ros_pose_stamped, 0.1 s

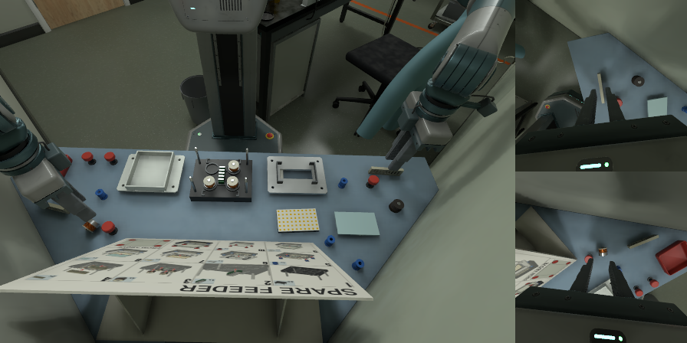R 688 -234 88, -1 0 -100, -71 -71 0, 38. L 528 471 60, 0 0 -100, 100 -5 0, 22. Base. Camera 921 121 578, -56 1 -83, -1 100 2
right_pose: {position: {x: 0.6885, y: -0.2335, z: 0.0881}, orientation: {x: 0.924, y: -0.382, z: -0.003, w: 0.000}}
right_gripper: {position: 0.0380}
left_pose: {position: {x: 0.5276, y: 0.4712, z: 0.0598}, orientation: {x: 0.725, y: 0.689, z: 0.001, w: 0.000}}
left_gripper: {position: 0.0217}
base: {forward: 0.0000, left: 0.0000, turn_left: 0.000}

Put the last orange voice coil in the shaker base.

right_pose: {position: {x: 0.6997, y: -0.2492, z: 0.0685}, orientation: {x: 0.955, y: -0.298, z: -0.001, w: -0.002}}
